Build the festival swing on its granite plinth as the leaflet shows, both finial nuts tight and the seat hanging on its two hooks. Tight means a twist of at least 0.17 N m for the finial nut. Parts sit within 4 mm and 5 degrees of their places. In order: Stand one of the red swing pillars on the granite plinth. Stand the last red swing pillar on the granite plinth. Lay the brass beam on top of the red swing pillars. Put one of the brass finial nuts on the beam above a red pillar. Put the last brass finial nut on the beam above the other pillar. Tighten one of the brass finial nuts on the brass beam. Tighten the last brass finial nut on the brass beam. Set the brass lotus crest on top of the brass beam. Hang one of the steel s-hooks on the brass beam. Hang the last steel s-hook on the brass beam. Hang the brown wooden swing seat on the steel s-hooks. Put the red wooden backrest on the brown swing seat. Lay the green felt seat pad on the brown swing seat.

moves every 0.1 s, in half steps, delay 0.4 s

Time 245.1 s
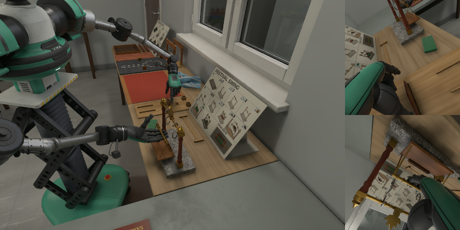C535 R490629411585455527538588527096t515475616i521619616m504619618r487620613l471616593e399584336 L498658521481598494469500595072t515512623i515394624m506456575r490460566l479461559e432568545

Rr500498500
hold
hold
hold
hold
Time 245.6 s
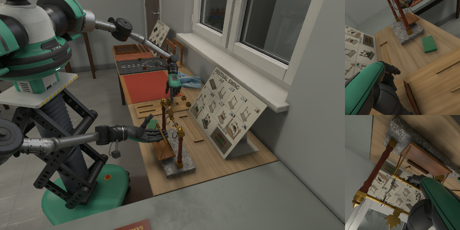C535 R490629411585455528538588527096t515475616i521619616m504619618r487620614l472616593e399584336 L498658521481598494469500595072t515512623i515394624m506456575r490460566l479461559e432568545

hold
Rr500500501
hold
hold
hold
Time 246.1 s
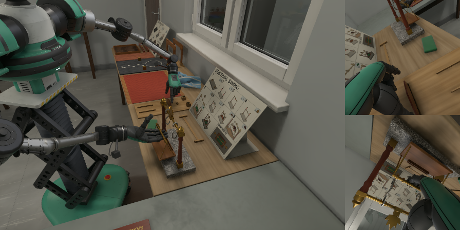C535 R490629411585455528538588527096t515475616i521619616m504619618r487619614l472616593e399584336 L498658521481598494469500595072t515512623i515394624m506456575r490460566l479461559e432568545

hold
hold
R514504503501502501500i500498501
R528510507501504504500
R535510509501502504500r500498500
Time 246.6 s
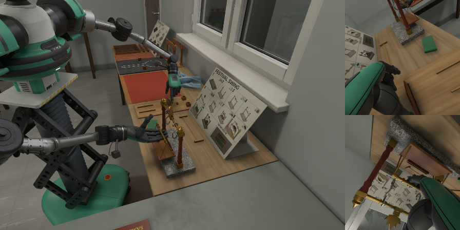C535 R490629411585455528538588527096t515475616i521619616m504619618r487620614l472616593e399584336 L498658521481598494469500595072t515512623i515394624m506456575r490460566l479461559e432568545

R535508511501502504500i500499500
R536504510e527500521
R536502513l499501500
R535500511
R532498511i500500501r500500501
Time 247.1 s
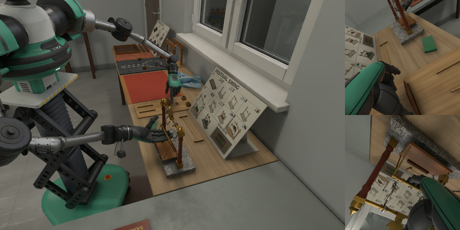C535 R497631413587457525536589527096t515475616i521617617m504619618r487619614l472616593e403586340 L498658521481598494469500595072t515512623i515394624m506456575r490460566l479461559e432568545

R522484507l500499500
R510470505
R501460501i500499500
R499460501r500500499l500500499
R492470497
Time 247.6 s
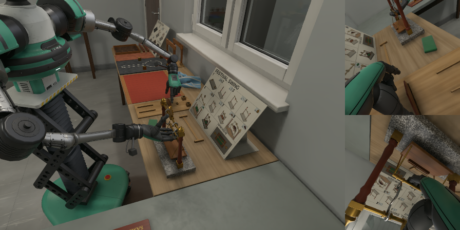C535 R506631416587457525536589527096t515475616i521619617m504619618r487619614l472615594e409586345 L498658521481598494469500595072t515512623i515394624m506456575r490460566l479461559e432568545

R486480494l499503498
R482490492l499504496
R480496494
R483506494r500500501
R489512494l499503497
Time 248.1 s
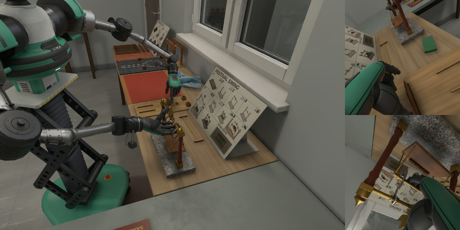C535 R505623416587458525536589527096t515475616i521618616m504619618r487619613l473612597e408582342 L498658521481598494469500595072t515512623i515394624m506456575r490460566l479461559e432568545

R494516497r500499501
R497516500l499503497
Rr500498501
Rl499502498
R500498500r500498501
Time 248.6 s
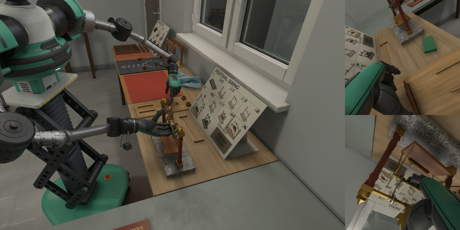C535 R501625414587458525536589527096t515475616i521618616m504619618r487621613l473614595e406582339 L498658521481598494469500595072t515512623i515394624m506456575r490460566l479461559e432568545

hold
hold
Rr500498501
hold
hold
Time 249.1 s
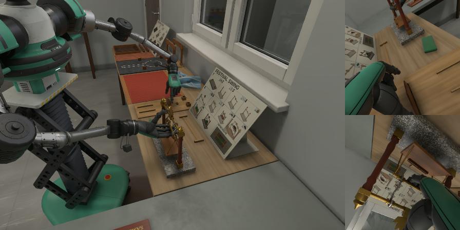C535 R501626414587457525536589527096t515475616i521618616m504619618r488620614l472613596e405583340 L498658521481598494469500595072t515512623i515394624m506456575r490460566l479461559e432568545

R501500501500494500500
R503502500500488500500
R501506499r500498500
R499512499
R494514500
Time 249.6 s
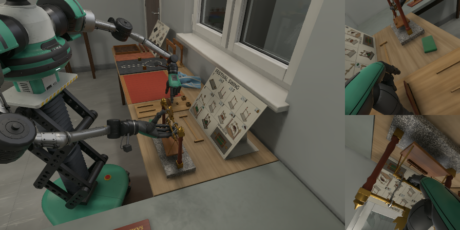C535 R501626414587458527535589528096t515475616i521618616m504619618r488620614l472613596e405583340 L498658521481598494469500595072t515512623i515394624m506456575r490460566l479461559e432568545

R489512497r500501500
R475508490
R462502486e483490478
R455498484i500501500
R455498484
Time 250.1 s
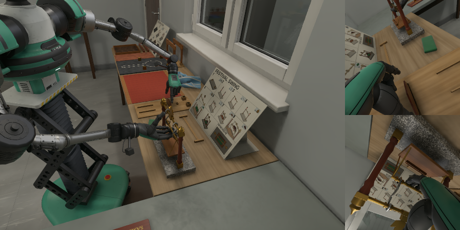C535 R500629414586457530535589529096t515475616i521618617m504619618r488618614l472613596e404584340 L498658521481598494469500595072t515512623i515394624m506456575r490460566l479461559e432568545

R458500487
R469500490
R482500495
hold
hold
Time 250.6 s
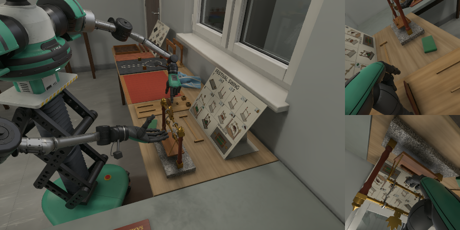C535 R489629410586458530534590529096t515475616i521619616m504619618r488619614l472613596e398582334 L498658521481598494469500595072t515512623i515394624m506456575r490460566l479461559e432568545

hold
R500498500
Re502502496 L500498500e497502508
R500496500e500508492 Le494504514
Re500514489 L500498500e492508521
Re501516486 Le491508522
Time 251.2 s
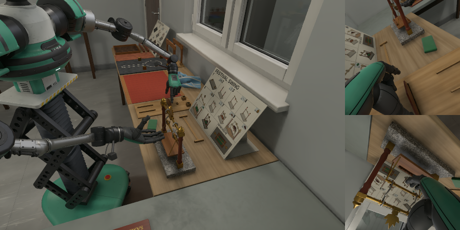C535 R487629409586458530534589529096t515475616i521619617m504619618r488619614l472613596e397582333 L498658521481598494469500595072t515512623i515394624m506456575r490460566l479461559e432568545

Re499520484 Le490512525
Re501522483 Le490514525
Re502522485 Le489518524
Re501522486 L500498500e489518521
R500498500e500520489 Le491516517
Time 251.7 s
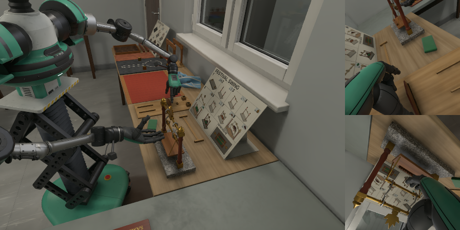C535 R487629409586458530534590529096t515475616i521619617m504619618r488619614l472613596e397585330 L498658521482598494469500595072t515512623i515394624m506456575r490460566l479461559e431570550

R500500500e500516492 L499500499e494514511
Re502512493 Le497510508
R500500500 L500500500
hold
hold
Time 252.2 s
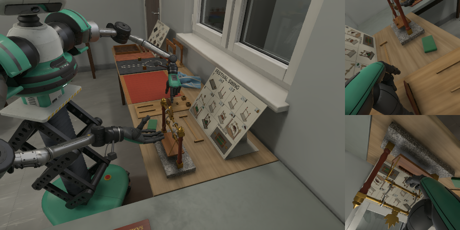C535 R487629409586458530534590529096t515475616i521619617m504619618r488619614l472613596e398590327 L498658521482598494469500595072t515512623i515394624m506456575r490460566l479461559e429574554

hold
hold
hold
L501500501500498506500
L501500501498498510500
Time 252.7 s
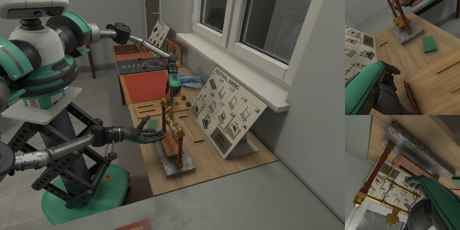C535 R487629409586457530534589529096t515475616i521619617m504619618r488619614l472613596e398592326 L498658521482598494469500595072t515512623i515394624m506456575r490460566l479461559e428575555

L503502500497500511500
L501502501497500508500
hold
L500500500499500501500
hold
hold
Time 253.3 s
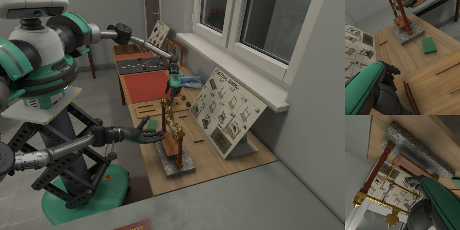C535 R487629409586458530534589529096t515475616i521619617m504619618r488619614l472613596e398592326 L498658521476597492468500595072t515512623i515394624m506456575r490460566l479461559e430576553

L500514500
L499526499
L500530500501500499500
L500530500
L500526500
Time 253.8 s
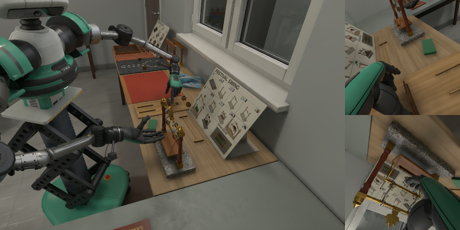C535 R487629409586458530534589529096t515475616i521619617m504619618r488619614l472613596e398592326 L498659521474596491468500595072t515512623i515394624m506456575r490460566l479461559e431577552

L499520501
L499512501
hold
hold
hold
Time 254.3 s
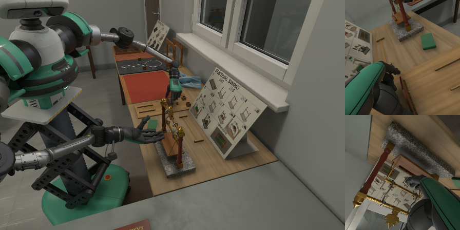C535 R487629409586458530534589529096t515475616i521619617m504619618r488619614l472613596e398592326 L498667521475596492468500595072t515512623i515394624m506456575r490460566l479461559e433581550

Lt500495502i500505502
Lt500489502i500511502
Lt500489501i500511501
Lt500498500i500503500
Lt500496501i500504501m500500499r500500499
Lt500491503i500508503m500500497r500500497l500500498
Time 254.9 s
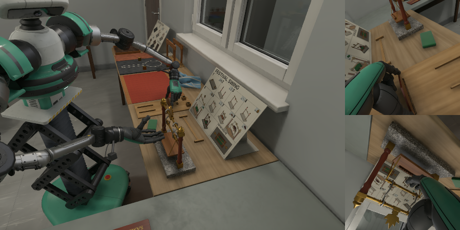C535 R487629409586458530534589529096t515475616i521619617m504619618r488619614l472613596e398592326 L498668521475596492468500595065t515507624i515399625m506456575r490460566l479461559e433582549

Lt500487503i500512503
Lt500488502m500500497r500500497l501500497
Lm500500497r500500497
Lm500500497r500500497l501499498
Lm500500497r500500497l500500498
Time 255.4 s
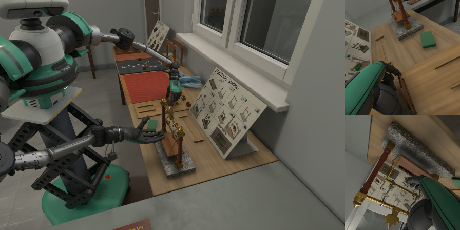C535 R487629409586458530534589529096t515475616i521619617m504619618r488619614l472613596e398592326 L498668521475596492468500595063t515506625i515401626m506456573r490460565l479461558e433582549

hold
Lm500500497r500499497l500500498
L499492499
L499476499m500500497r500499497l500499498
L500466500
L500464500m500499498r500499498
L500474500m500499498l500499499
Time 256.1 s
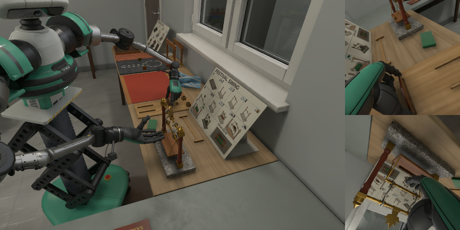C535 R487629409586458530534589529096t515475616i521619617m504619618r488619614l472613596e398592326 L498668521475596492468500595062t515505625i515401626m506456567r490460560l479461554e433582549

hold
L500496500r499498499l500499499
hold
hold
L502494479
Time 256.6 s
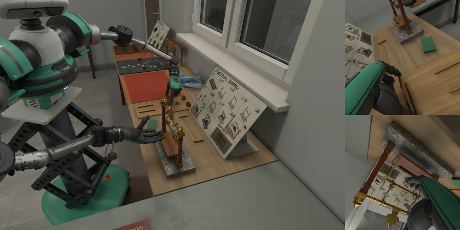C535 R487629409586457530534589529096t515475616i521619617m504619618r488619614l472613596e398592326 L498660521475596492468500595062t515505625i515401626m506455563r490459556l478459552e431578552

L506486454500500497500
L510478428500502494500
L514474409500502494500e510486493
L516472393499502493500e522486485
L518472386e528490477
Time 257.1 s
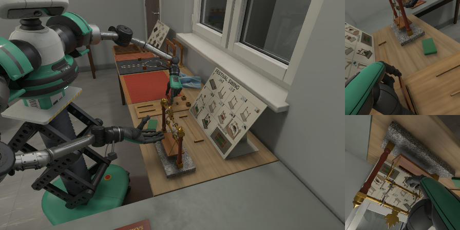C535 R487629409586458530534589529096t515475616i521619617m504619618r488619614l472613596e398592326 L498659518475596492468500595062t515505625i515401626m506455563r490457556l478458551e431578552

L516474382499502496500e535496468
L518476380e537498461
L519476382499502499500e543496452
L519478382e546496444
L522478382500502500500e545498434
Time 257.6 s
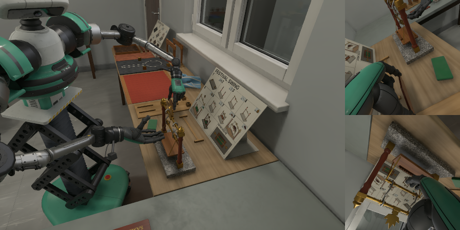C535 R487629409586458530534589529096t515475616i521619617m504619618r488619614l472613596e398592326 L503652488480598492470502595062t515505625i515401626m506455563r490457556l478458551e438575547

L523478384e547498424
L526482384500498503500e543500414
L528484385500498506500e539504404
L529484392500498506500e533504399
L527488405501496504500
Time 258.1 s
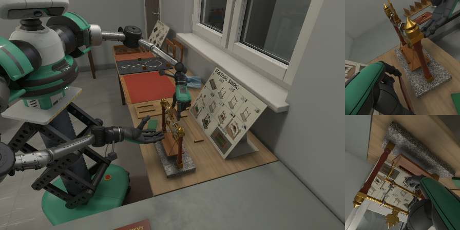C535 R487629409586457530534589529096t515475616i521619617m504619618r488619614l472613596e398592326 L508647459480598492472502596062t515505625i515401626m506455563r490457556l478458551e448575535

L520492424501496504500
L507500445500496503500
L487512465
L471524480
L472530490500500500500
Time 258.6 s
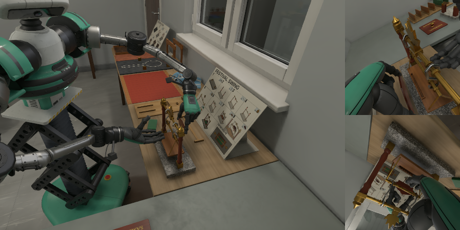C535 R487629409586458530534589529096t515475616i521619617m504619618r488619614l472613596e398592326 L515643429474596492469499595062t515505625i515401626m506455563r490457556l478458551e458576504

L479526495
L489516497
hold
hold
hold
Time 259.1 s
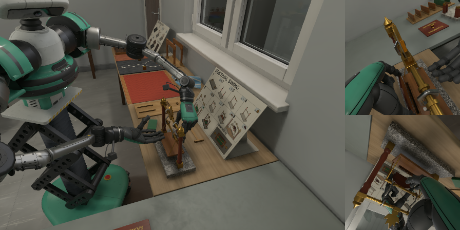C535 R487629409586458530534589529096t515475616i521619617m504619618r488619614l472613596e398592326 L510648424473596492468499595062t515505625i515401626m506455563r490457556l478458551e457578503

hold
L499504501500500497500
L497508500502500496500
L497508500
hold
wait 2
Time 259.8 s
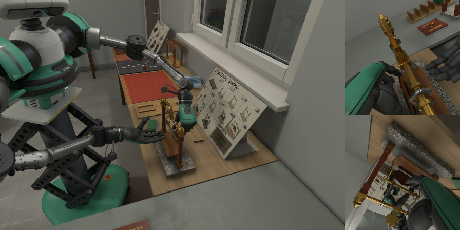C535 R487629409586458530534589529096t515475616i521619617m504619618r488619614l472613596e398592326 L509650423475596492468499595062t515505625i515401626m506455563r490457556l478458551e457579504

L497504500
L497510500
L499514501e500502494
L499512499
hold
hold
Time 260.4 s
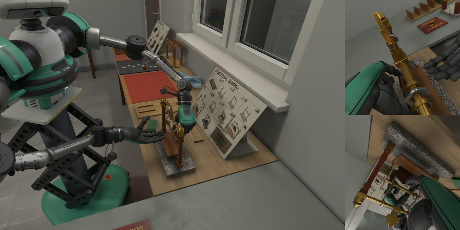C535 R487629409586458530534589529096t515475616i521619617m504619618r488619614l472613596e398592326 L509652423475597493468499595062t515505625i515401626m506455563r490457556l478458551e457580504

hold
hold
hold
L499500501t500494501i500506501
Lt500499500i500501500
Lt500501500i500499500
